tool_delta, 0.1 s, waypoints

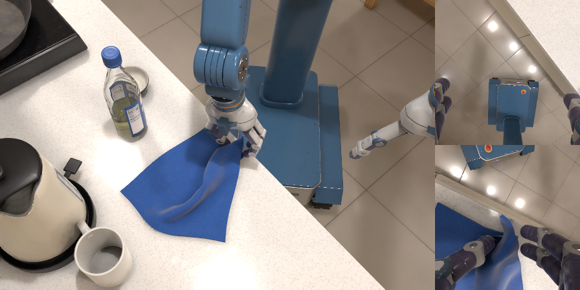R 55 733 429, 16 99 -4, 93 -17 -33, 29, tips 0 -24 146, 12 23 147, -12 23 147. L 309 577 321, 0 100 0, -100 0 8, 126, tips 0 75 145, 12 -74 147, -12 -74 147. Camera 765, 2 86 50, 100 -2 0

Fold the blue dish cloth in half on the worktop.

R500503482500500501499t500500500i500498500m500499500 L501500500500500500500
